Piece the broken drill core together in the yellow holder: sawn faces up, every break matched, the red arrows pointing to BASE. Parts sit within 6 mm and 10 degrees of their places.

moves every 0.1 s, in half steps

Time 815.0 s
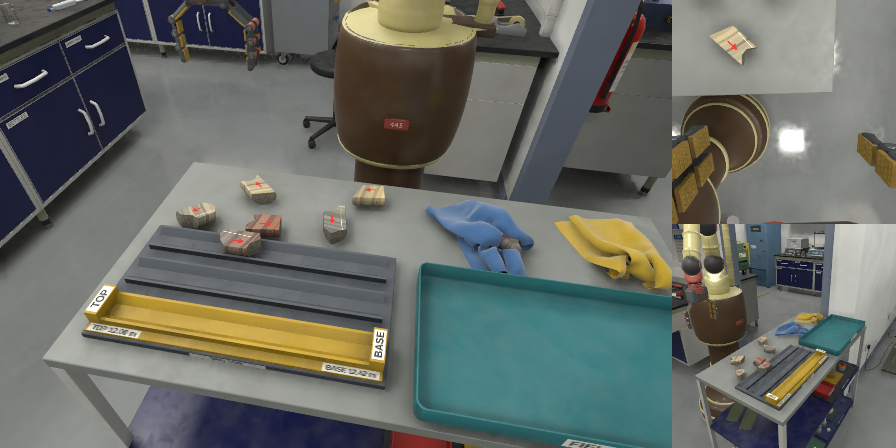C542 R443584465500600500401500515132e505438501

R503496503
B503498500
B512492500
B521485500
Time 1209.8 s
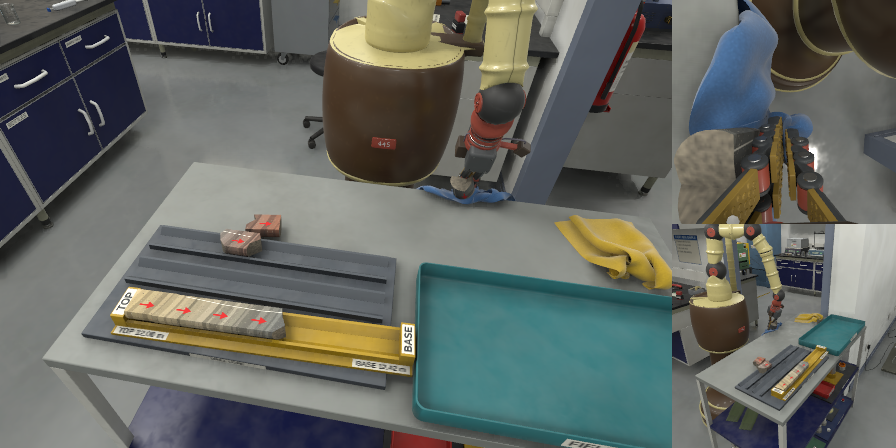C542 R580648447506595531517469593002e563484460

R497508500483500502500
R498510499483500502500
R498508499486500501500
R498508499486500501500
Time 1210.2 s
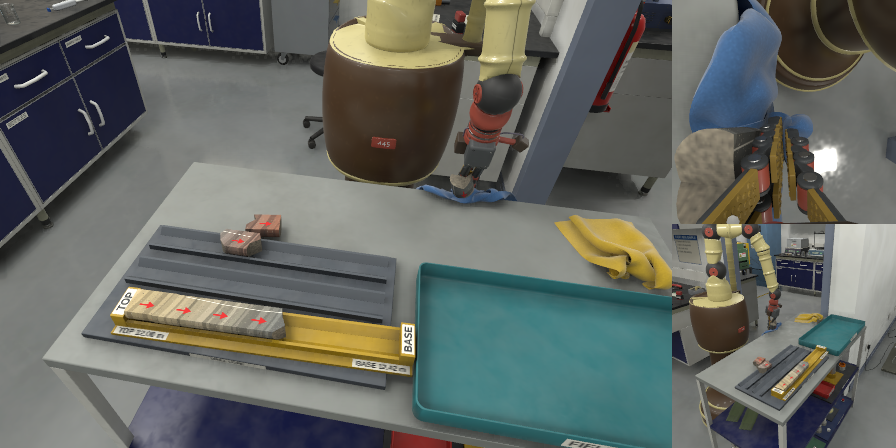C542 R580649447504598520518480596002e564482464

R498506499489500501500
R498504499493498499500
hold
R498502499
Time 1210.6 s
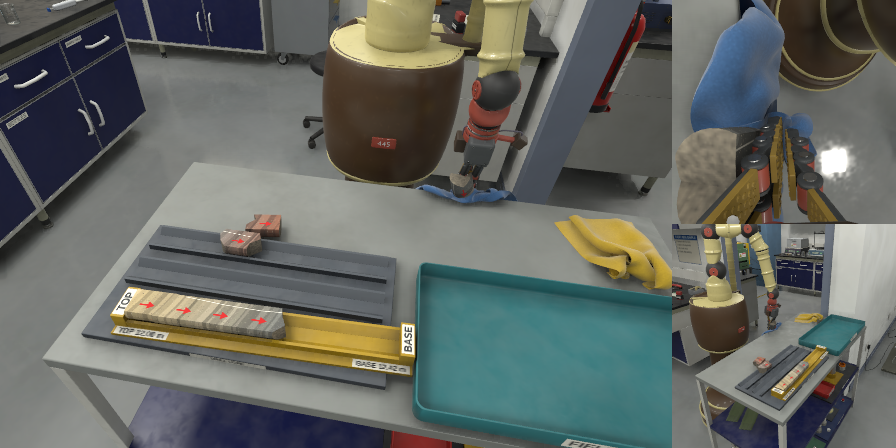C542 R580649447503599515517484597002e564482466

R498502499500500500500
hold
hold
hold
R498504499
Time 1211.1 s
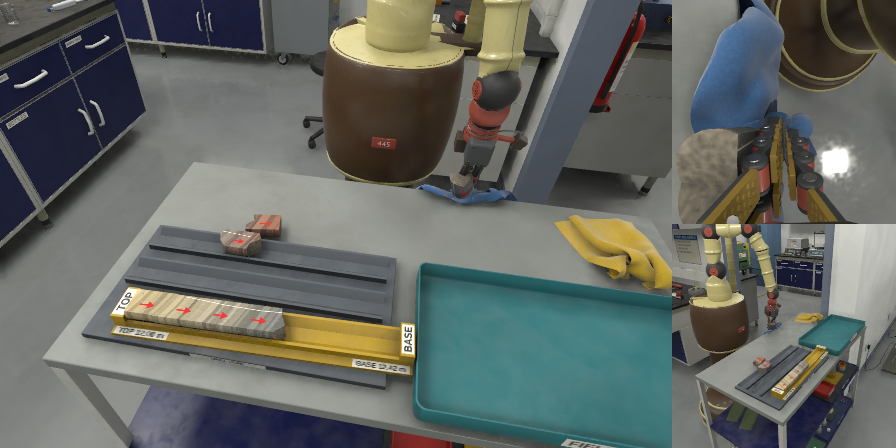C542 R580649447503599515517485597002e564482466

R498506499
R498510499
R498512499
hold
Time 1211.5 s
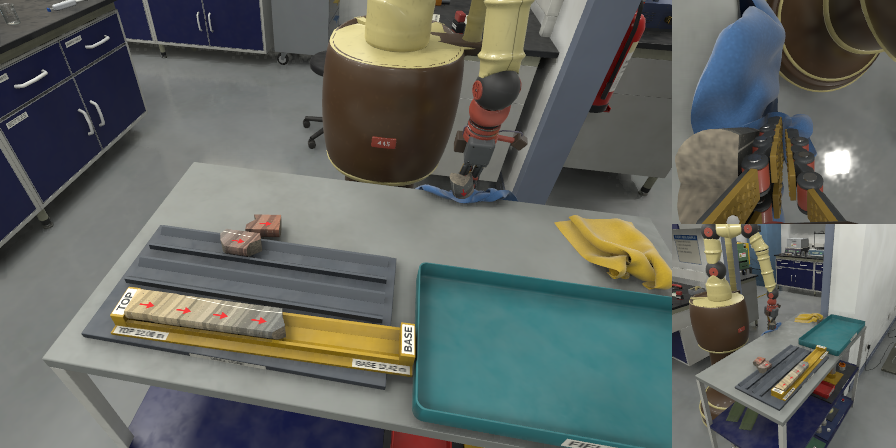C542 R580650447502599514518486597002e565482466

hold
hold
R498512499
R498516499
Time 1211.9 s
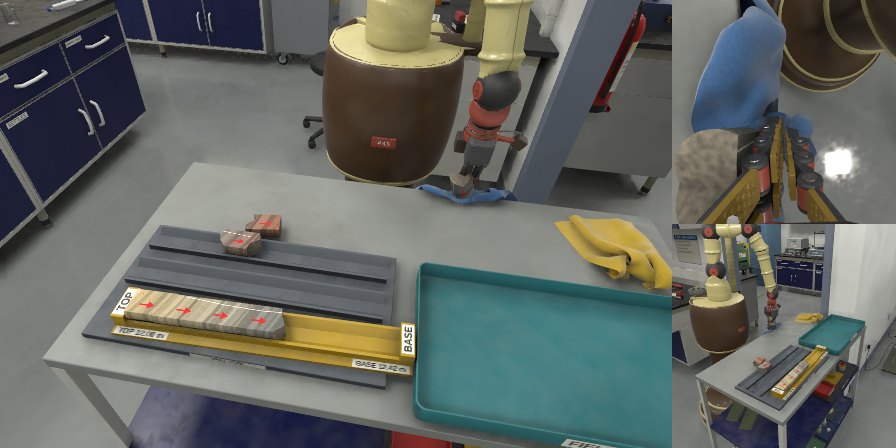C542 R580650447502599514518486597002e565482466

R497518497
R497518497
hold
R498518499
hold
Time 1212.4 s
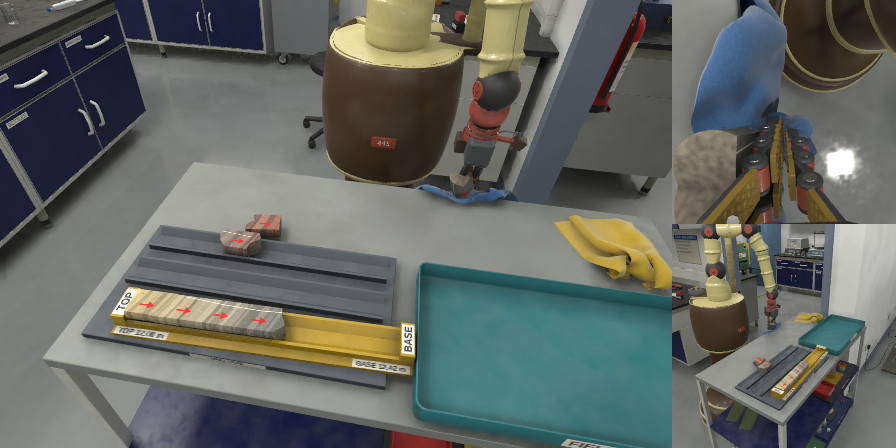C542 R580651447502599512518487598002e565482465

hold
R498520499
R498524499
R497526500
R496526499
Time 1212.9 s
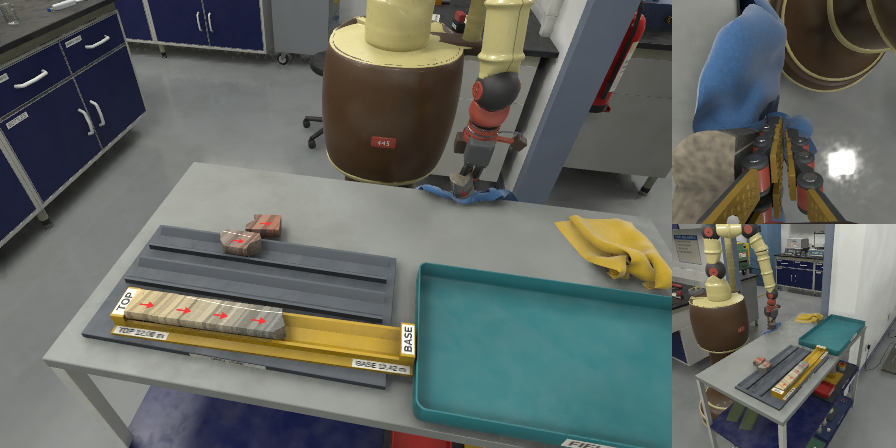C542 R580651447502599512518488598002e566482465

R496526499
hold
hold
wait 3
R497528500
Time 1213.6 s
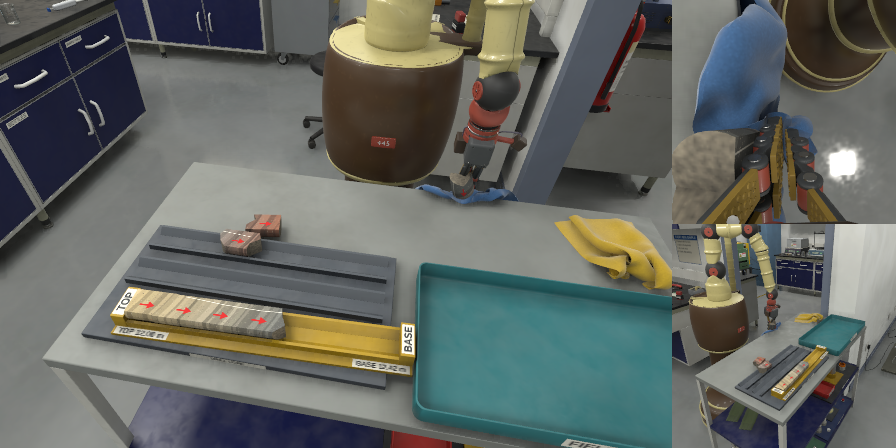C542 R580651447502599511518489598002e566482465

R496530502
R497532500
R497534500
R497534500
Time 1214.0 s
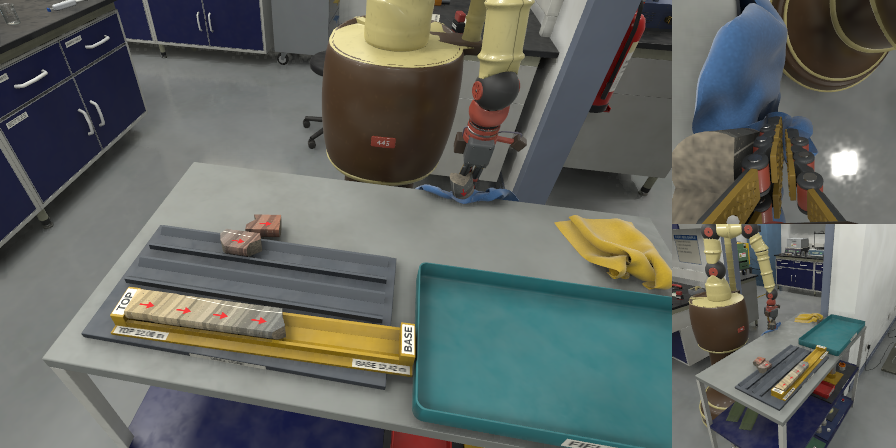C542 R580651447501599510518490598002e566483465

hold
hold
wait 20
R497524500
R497514500514498496500
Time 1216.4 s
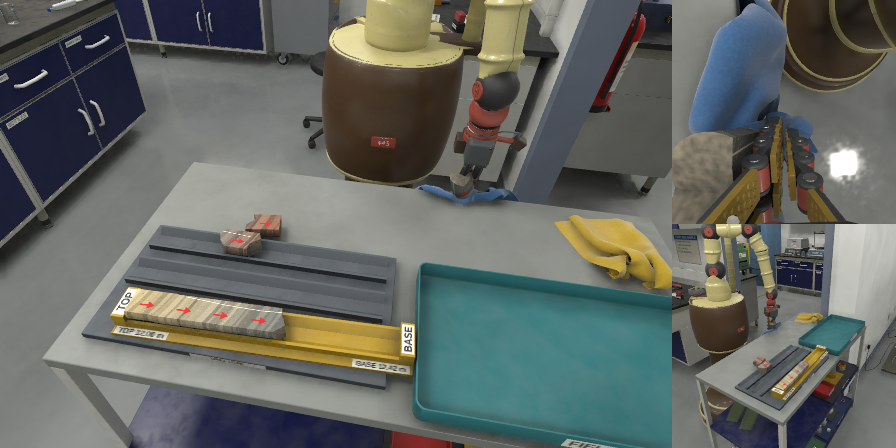C542 R580651447502599511518488598002e566483465

R497504497
R498498496
R498492496508500496500
R498488496507500498500
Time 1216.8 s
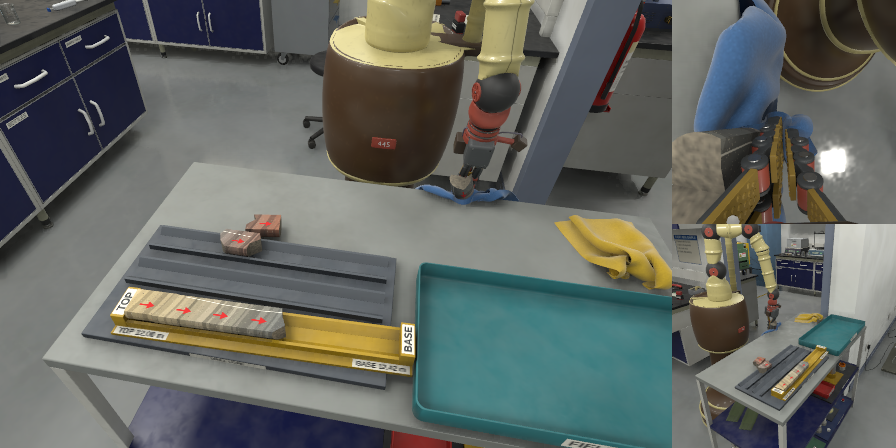C542 R580650447503598517518483597002e564482465

R498486496510500498500
R498488496513500497500
R500490497517500495500
R498488499518500497500
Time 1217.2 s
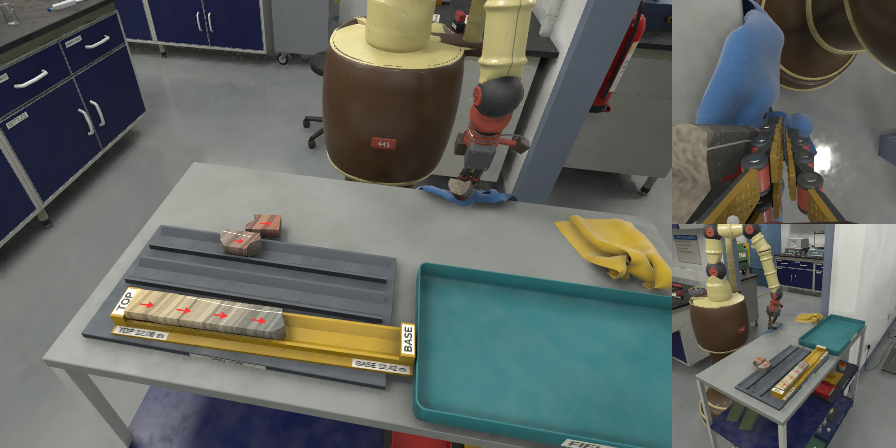C542 R580648446505596527517473595002e563482462

R498488499518500497500
R498486499518498497500
R498488499519500495500
R498486496519500495500
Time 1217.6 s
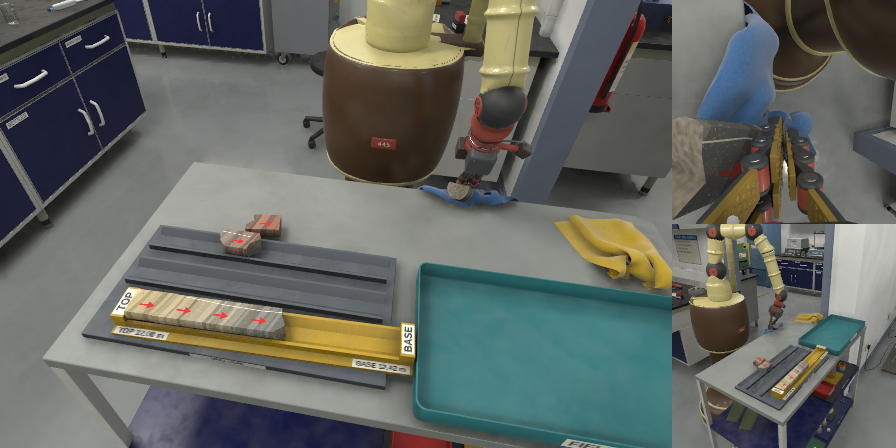C542 R580645446508592539516460590002e562484457

R498486496515500497500
R498484493514500499500
R496484492513500497500
R495484493513500497500
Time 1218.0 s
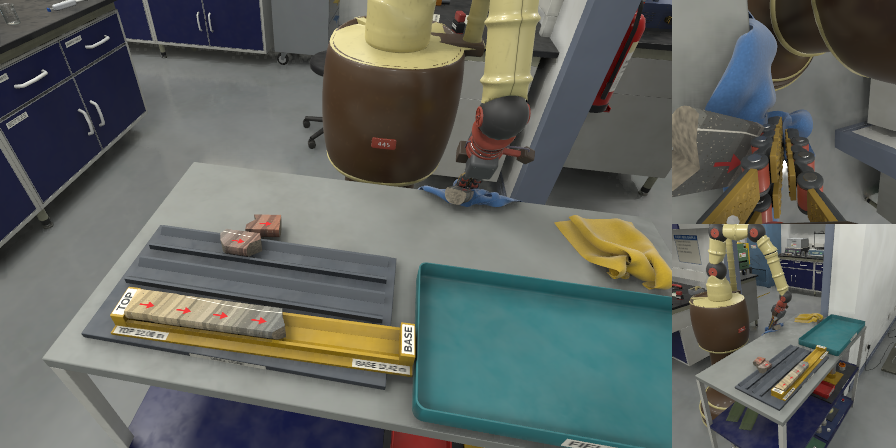C542 R580643444509587548515451586002e560486453

R498486493510500498500
R498488496508500499500
R498494499
hold
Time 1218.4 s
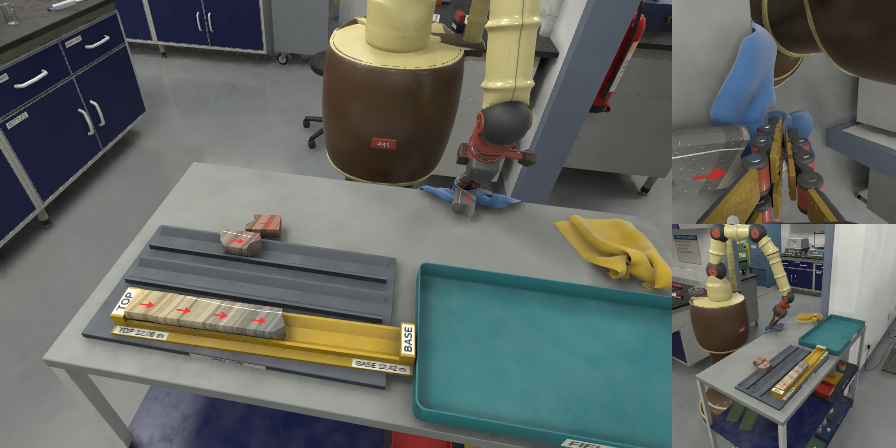C542 R579641443510585552515447583002e560487450

hold
hold
hold
hold
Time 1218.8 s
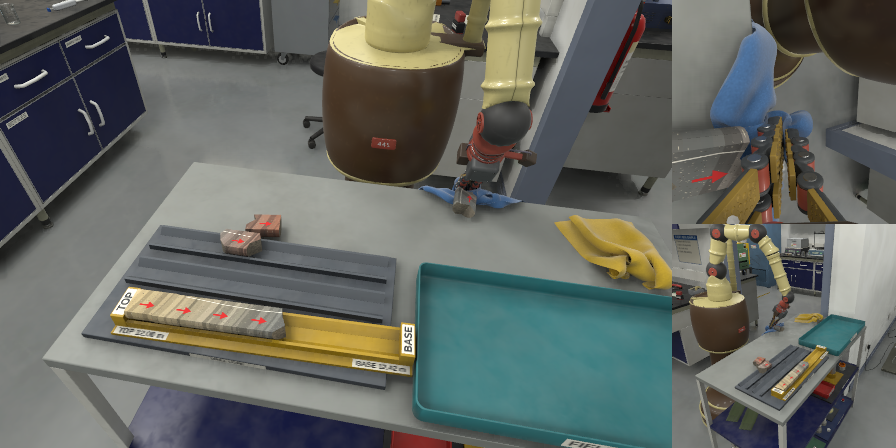C542 R579641443510585552515447583002e560488450

hold
hold
hold
hold
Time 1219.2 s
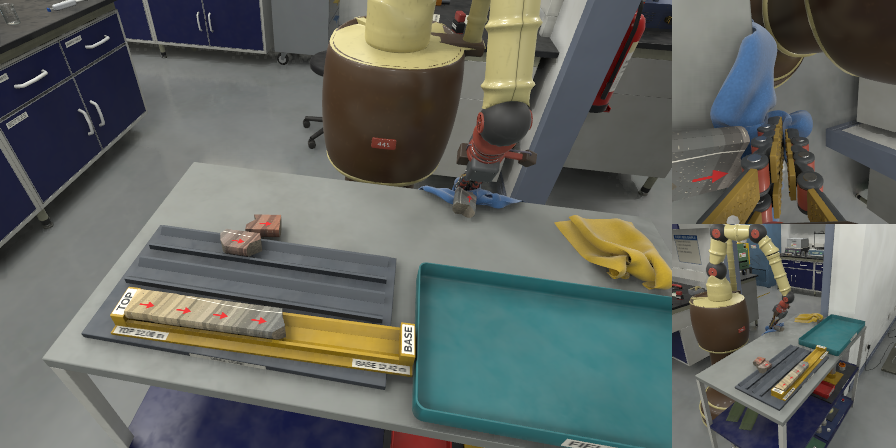C542 R579641443510585552515447583002e560488450

hold
hold
hold
hold
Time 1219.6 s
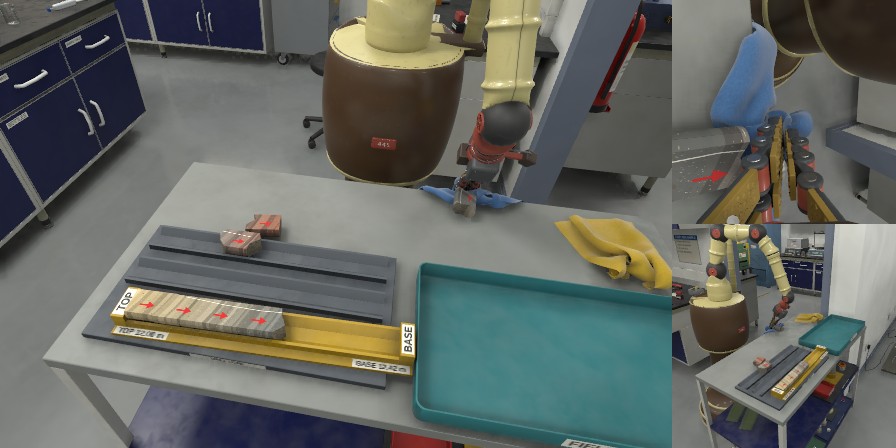C542 R579641443510585552515447583002e560488450

hold
hold
hold
hold
hold
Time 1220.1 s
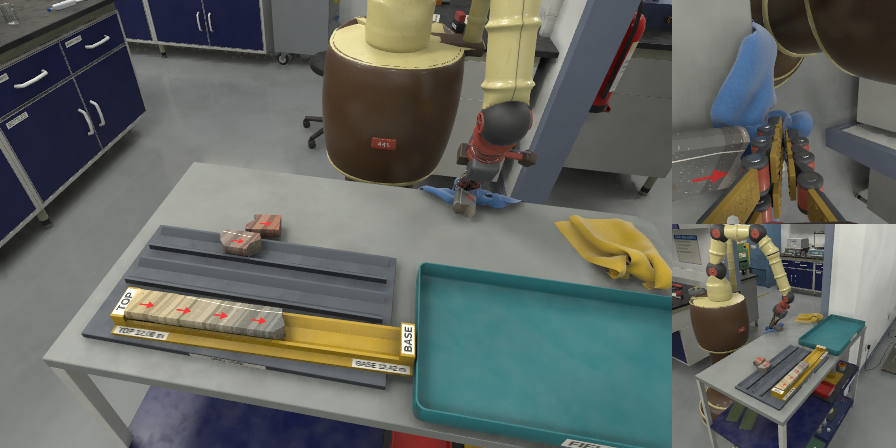C542 R579641443510585552515447583002e560488450

R499494504494500501500
R498492506489500501500
R496488507479500504500
R496488507473500504500
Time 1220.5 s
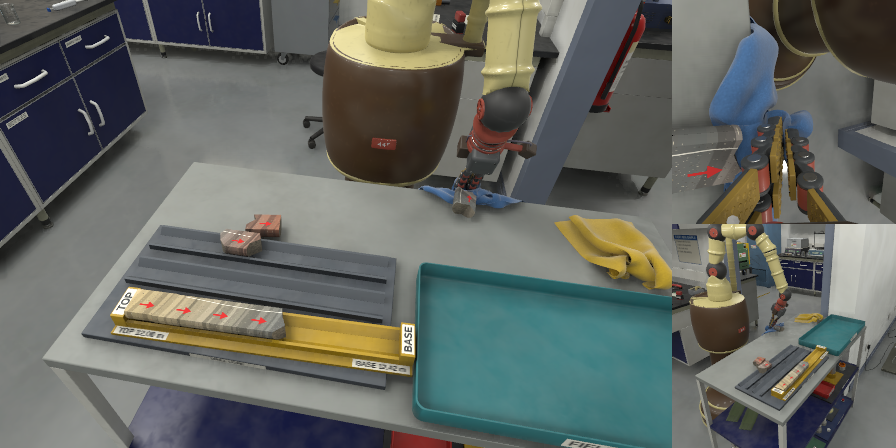C542 R579640443508590543516456589002e560483455

R496488505471500504500
R494492498469500506500
R493496489472500506500
R494498485475500505500
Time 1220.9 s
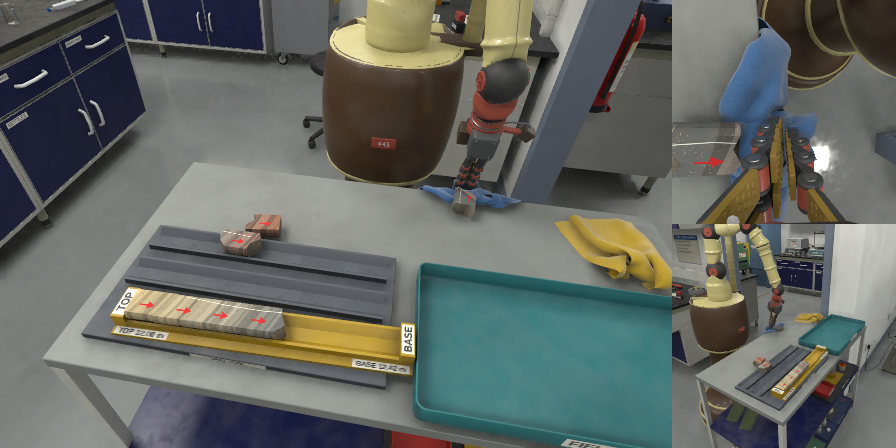C542 R578639442505597523517476596002e560476465

R494498479482500503500
R493498474489500501500
R490498468494500501500
R488498464496500502500
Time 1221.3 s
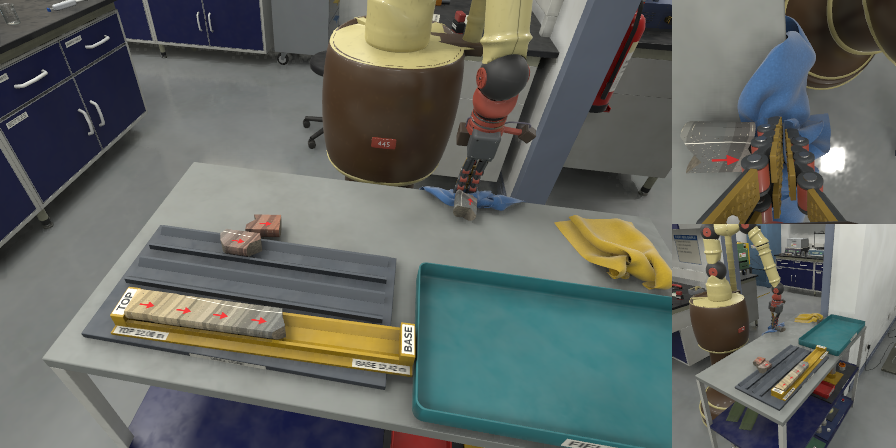C542 R577639436504599517518483597002e559475466

R489498466
R491498467
R491498467497500500500
R490500468
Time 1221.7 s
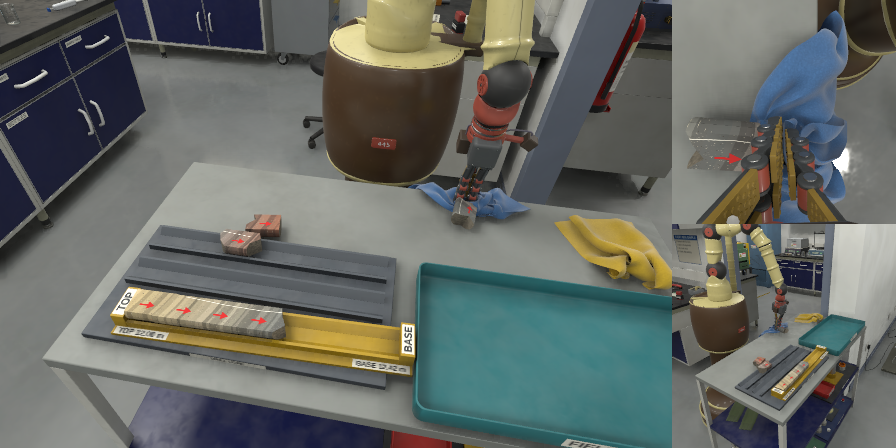C542 R575639429503599516518484597002e559477462

R493498468494500501500
R493498471
R495498483
R497498495
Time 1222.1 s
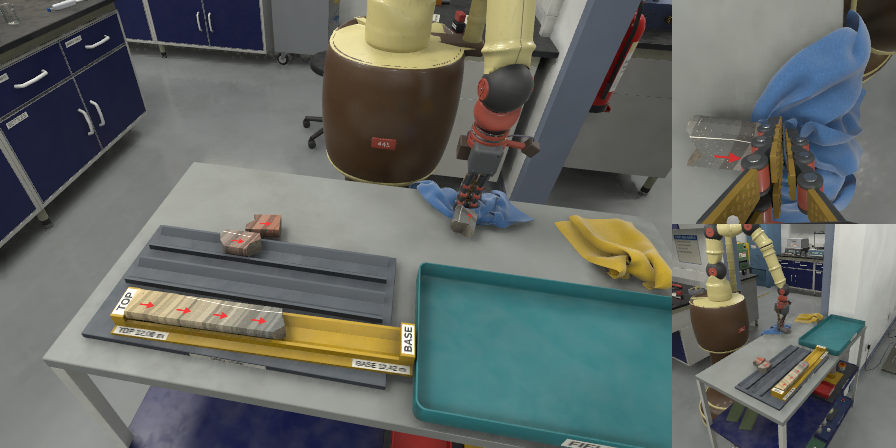C542 R574639424503599514518486597002e558477460

hold
hold
hold
hold
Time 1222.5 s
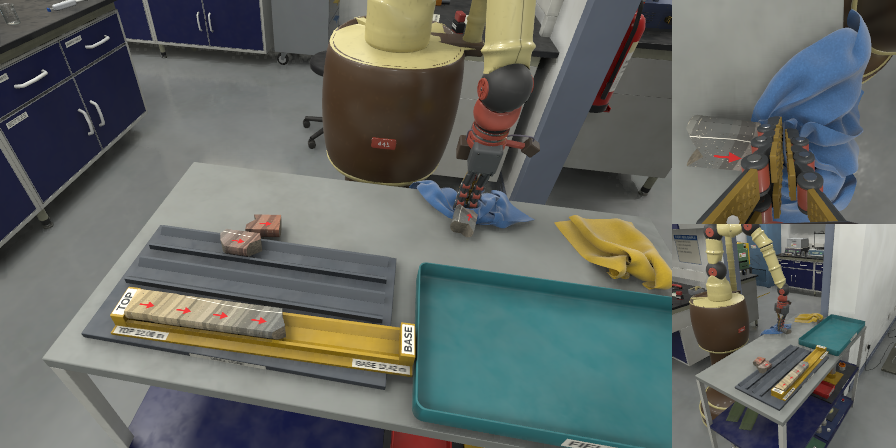C542 R574639424503599514518486597002e558477460

hold
R502492510
R509486518
R511482522
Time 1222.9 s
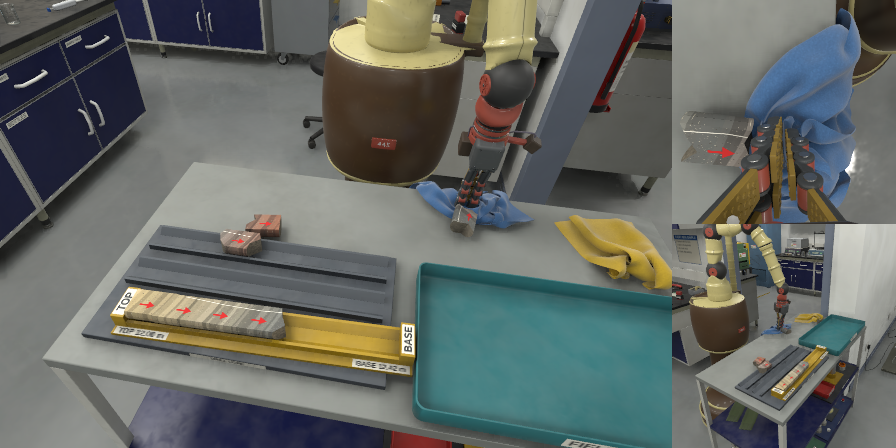C542 R575638425503599513518486597002e558476462

R511482522
R511482522
R510482519
R509484520
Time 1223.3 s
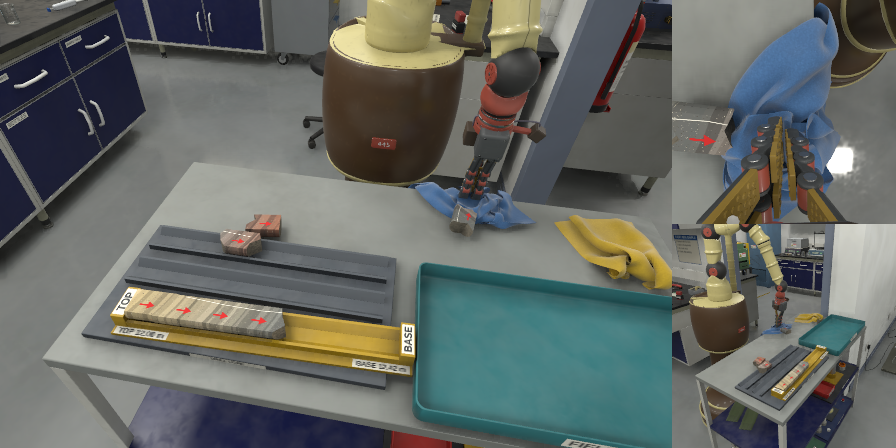C542 R578635430503599513518486597002e559473465

R509486518
R505490512
hold
hold
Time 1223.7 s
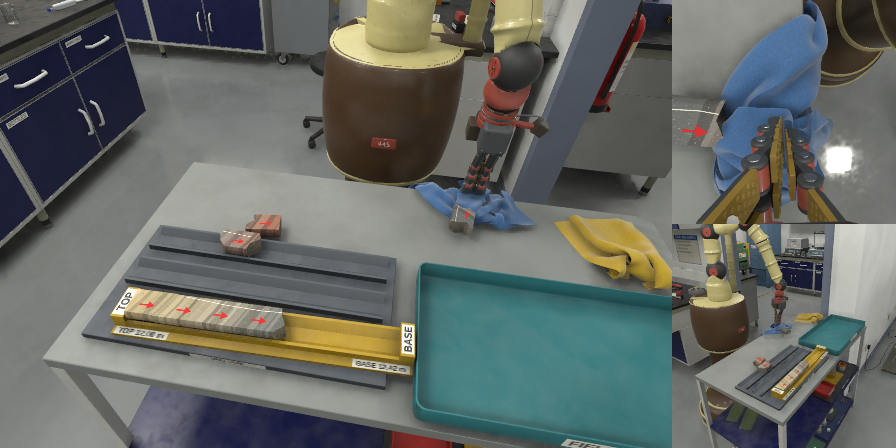C542 R579633431503599514518486597002e560472467

hold
hold
hold
hold
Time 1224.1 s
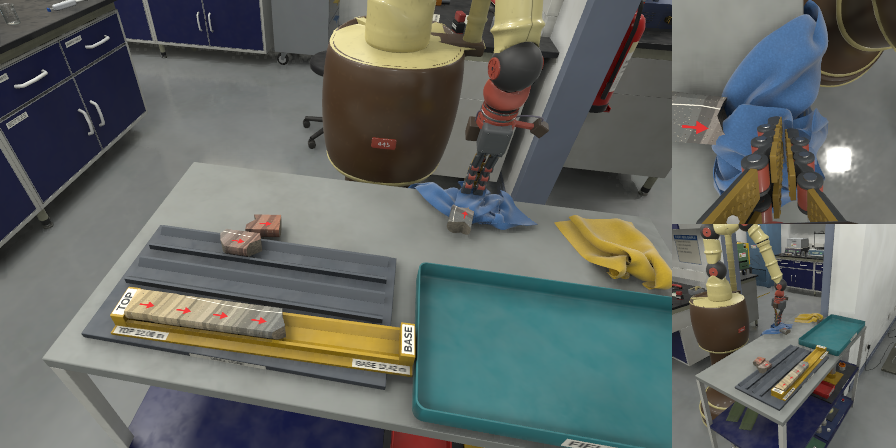C542 R579633431503599514518486597002e560472467

R506486499
R511476496
R515472494
R515472494
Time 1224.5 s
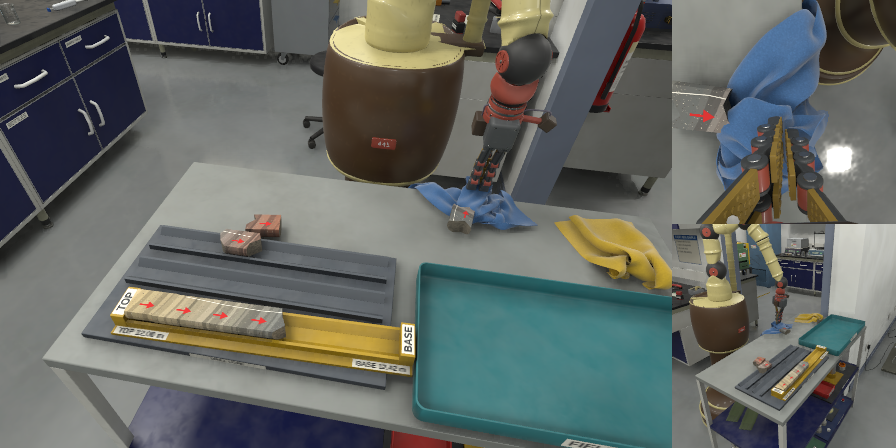C542 R581630430503599514518486597002e560470469

R514472493
R512474495
R507484498
hold
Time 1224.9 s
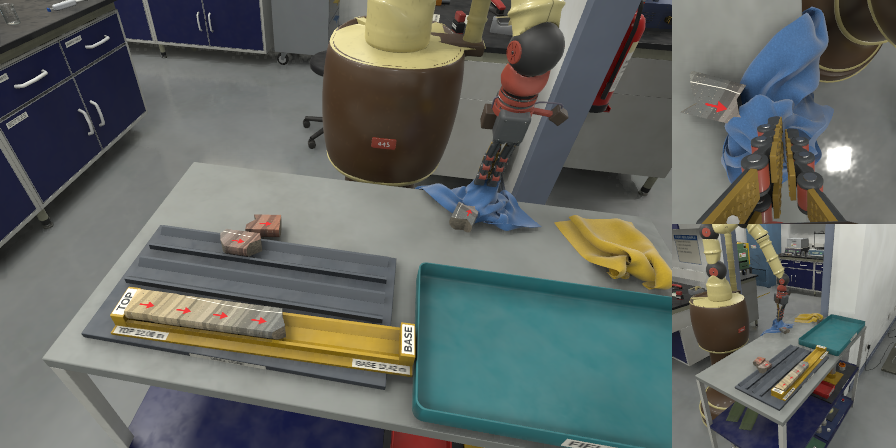C542 R584626429503599514518486597002e560468470

hold
hold
hold
hold
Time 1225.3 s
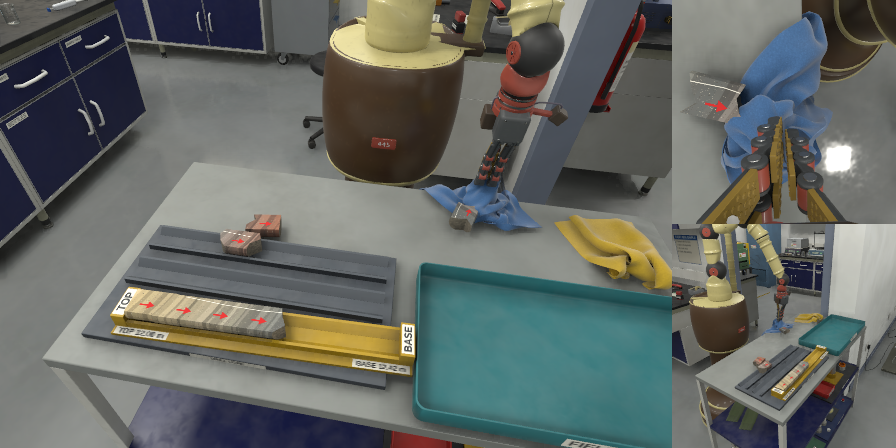C542 R584626429503599514518486597002e560468470

hold
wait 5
R496500502498504499500
R494506501497512500500
R492514501497520500500
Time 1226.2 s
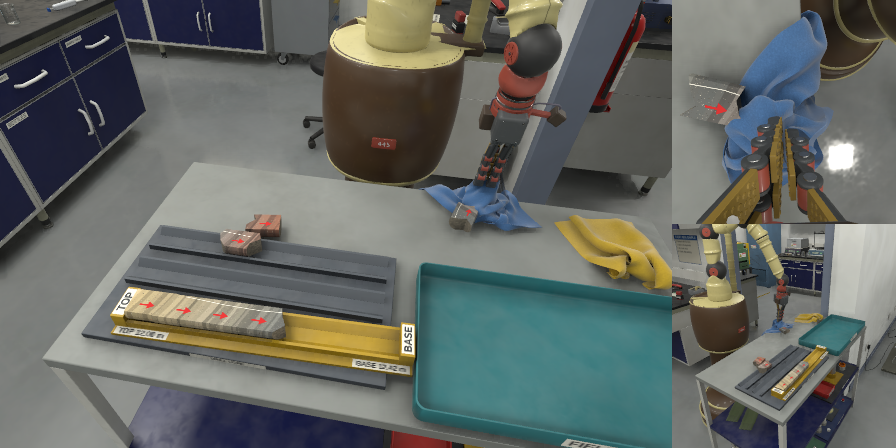C542 R583627429503599513521487597002e560468470

R490520500496526502500
R487522500494530501500
R487522500493532502500
R489520501496528502500
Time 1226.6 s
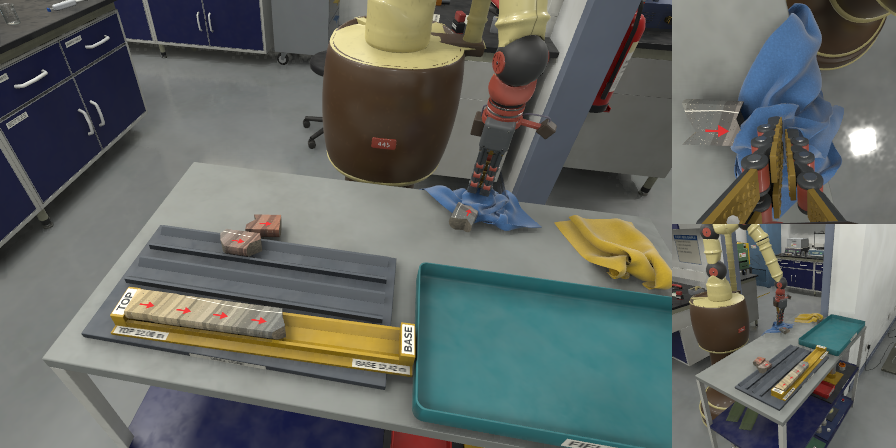C542 R581632428505599509541490591002e560470468

R492520501496522502500
R494526498499514502500
R492530494
R487520484500504500500
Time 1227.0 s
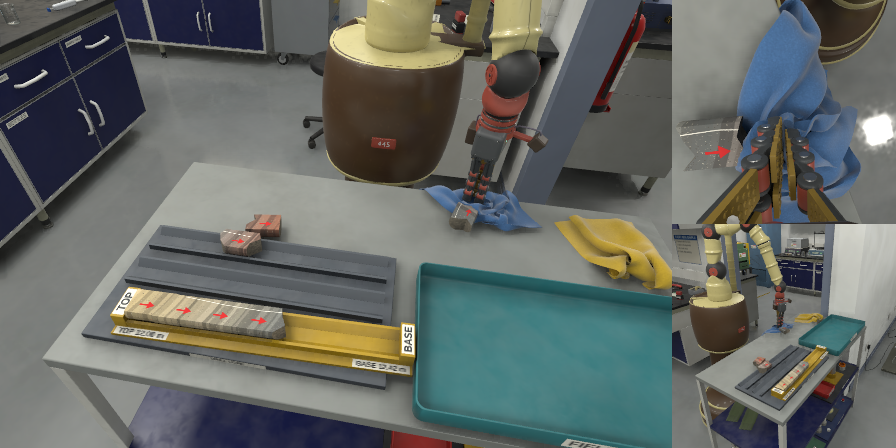C542 R580638427504600508551491586002e561474464

R482508475498506499500
R478498469497508500500
R475498467499508502500
R475498464500508500500
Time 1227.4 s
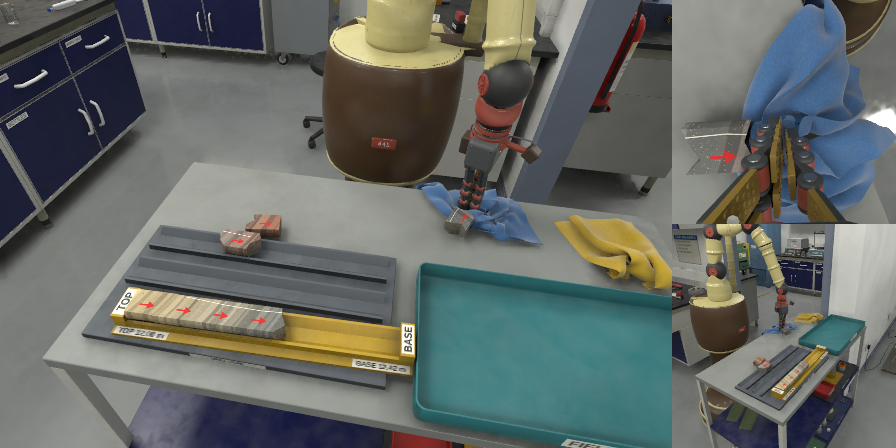C542 R576639421505600508555491583002e558476460

R476498463500510500500
R476496463497512500500
R475496467497512500500
R474496468499512502500
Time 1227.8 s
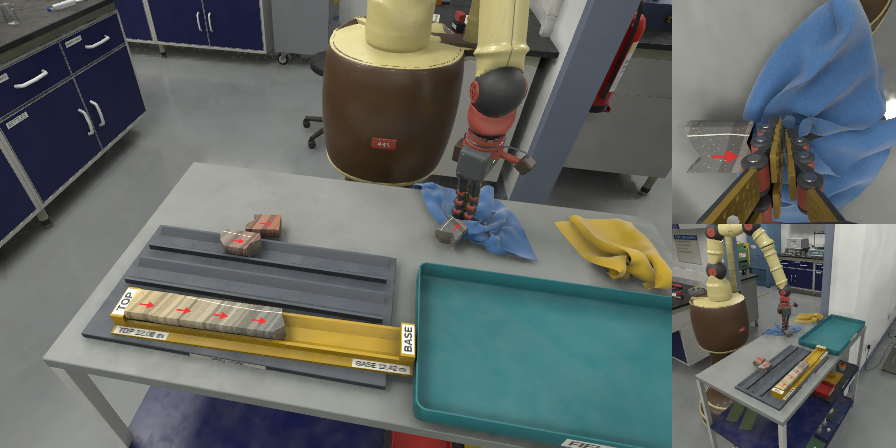C542 R571639413506600507561491579002e555477457

R476498470499512502500
R478498469499510502500
R482498478500508500500
R489496488
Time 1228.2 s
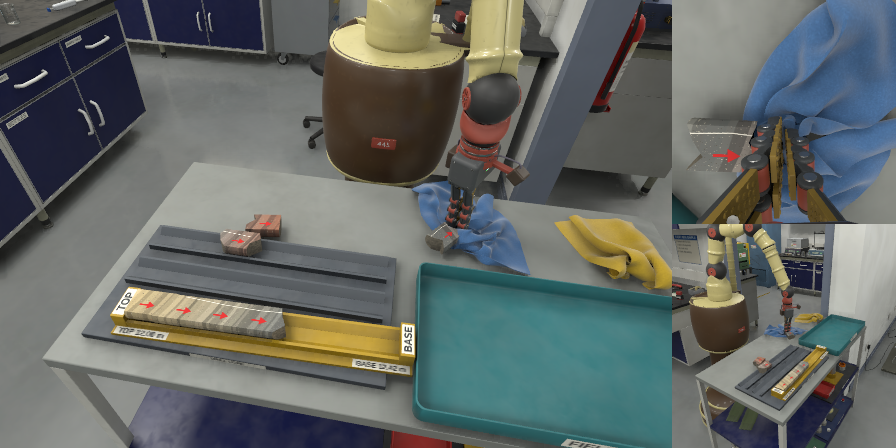C542 R567639407506600507567491574002e552479453

hold
R499496502
hold
hold
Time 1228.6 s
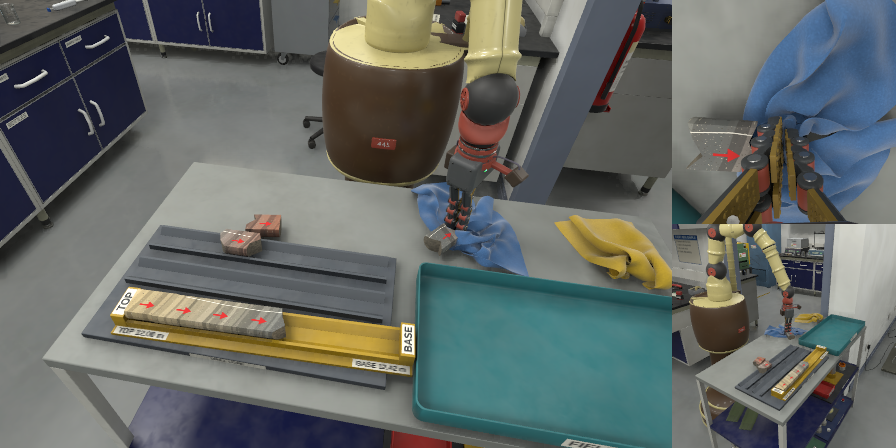C542 R566639406506600507567491573002e552479453

R505498507496500502500
R510498513493500505500
R518498520491498508500
R522500523490496510500
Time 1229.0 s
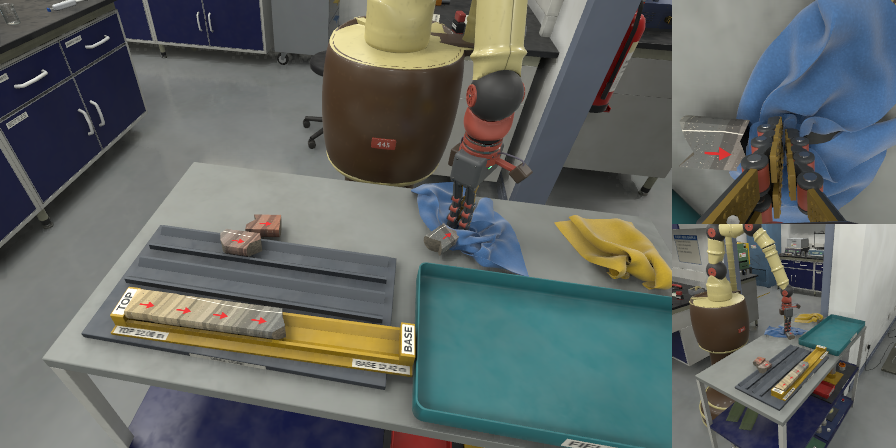C542 R568639408503600503567496574002e555478455

R524502525488496511500
R521500525490498510500
R516498521491498508500
R510500516493498505500
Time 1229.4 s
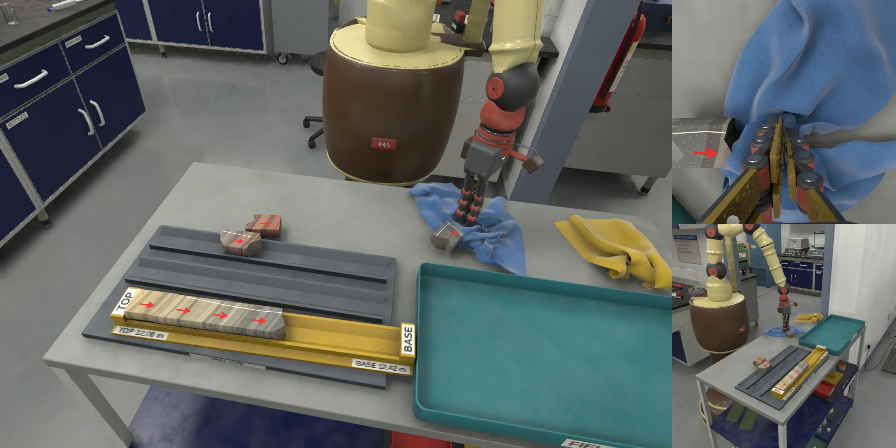C542 R573640413496600495565507576002e560477460

hold
R500498503
hold
hold
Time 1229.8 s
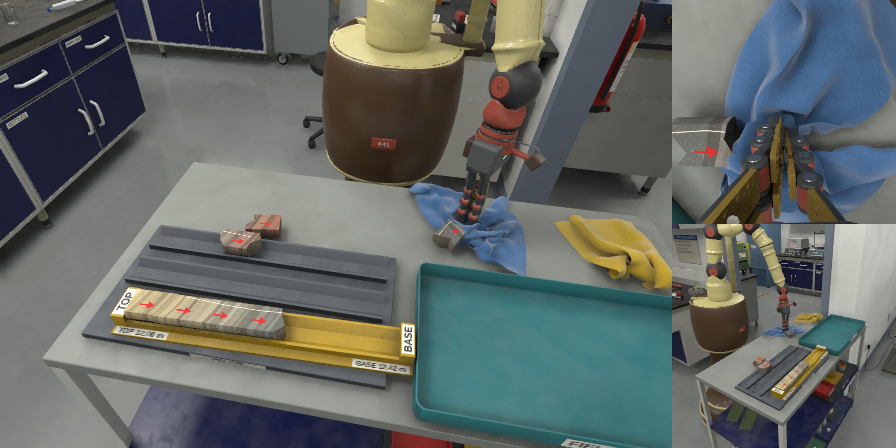C542 R574640413495600494565508576002e561477461

R499500504
R497502503
R497506503
R497506503
